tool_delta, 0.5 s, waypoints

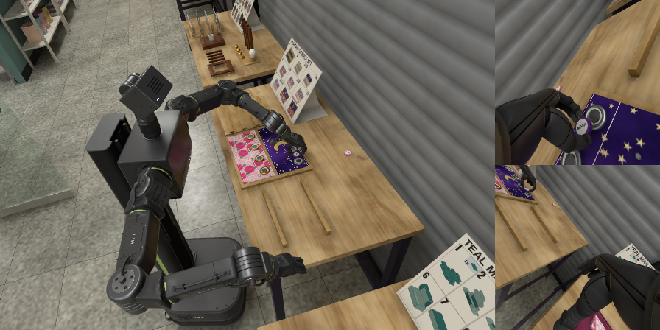R -11 867 440, 0 100 0, 85 0 53, 81, tips 13 -10 103, 18 89 104, 3 89 105, -11 90 102, -24 88 86. L 91 1032 1095, 2 100 4, -99 1 17, 27, tips 12 -17 104, 20 -56 105, 6 -56 106, -8 -35 51, -18 -34 46. Base. Camera 1065, -9 70 71, 99 13 0

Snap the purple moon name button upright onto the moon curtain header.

R500500500 L530539497499499453485t500496500i501501500m500503499r500500500l500500500 B500500500
